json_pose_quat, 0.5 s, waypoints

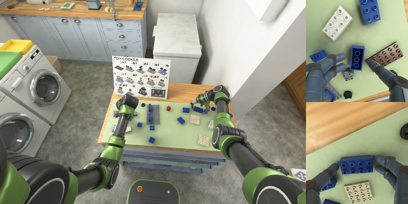R 662 -278 32, 0 0 -100, -31 -95 0, 74, tips 0 -46 145, 12 45 146, -12 45 146. L 543 227 67, 0 0 -100, 50 87 0, 46, tips 0 32 146, 12 -31 146, -12 -31 147. Base. Camera 106 6 902, 56 5 -83, 9 -100 0
{"right": {"position": [0.662, -0.278, 0.032], "rotation": [0.000, 0.988, -0.157, -0.001], "gripper": 0.074, "thumb": [0.000, -0.046, 0.145], "index": [0.012, 0.045, 0.146], "middle": [-0.012, 0.045, 0.146]}, "left": {"position": [0.543, 0.227, 0.067], "rotation": [0.001, 0.257, 0.966, -0.002], "gripper": 0.046, "thumb": [0.000, 0.032, 0.146], "index": [0.012, -0.031, 0.146], "middle": [-0.012, -0.031, 0.147]}, "base": [0.000, 0.000, 0.000]}

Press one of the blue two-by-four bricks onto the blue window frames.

{"right": {"rotation": [0.001, 0.987, -0.162, 0.003], "gripper": 0.059, "thumb": [0.000, -0.038, 0.145], "index": [0.012, 0.037, 0.146], "middle": [-0.012, 0.037, 0.146]}, "left": {"rotation": [-0.001, 0.255, 0.967, -0.002], "middle": [-0.012, -0.030, 0.147]}}
